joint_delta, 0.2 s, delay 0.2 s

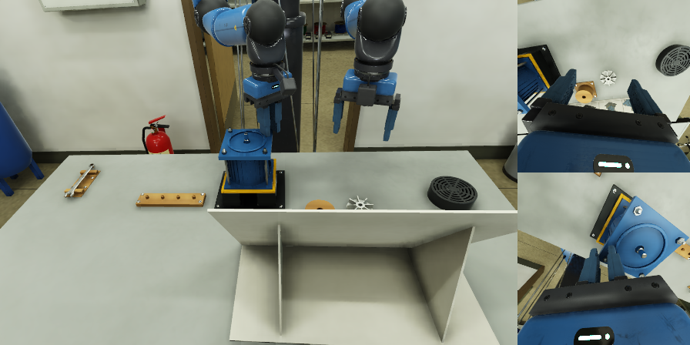R joints -28 7 97 0 -104 170, 433 -29 164, 0 0 -100, 61 -79 0, 18. L joints -7 5 101 0 -105 -13, 460 171 169, 0 0 -100, 34 94 0, 94. Torso joints 840. Camera 1041 -4 525, -78 -7 -63, -5 100 -6

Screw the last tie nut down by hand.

R502499515497486482499 L499500500500500501500
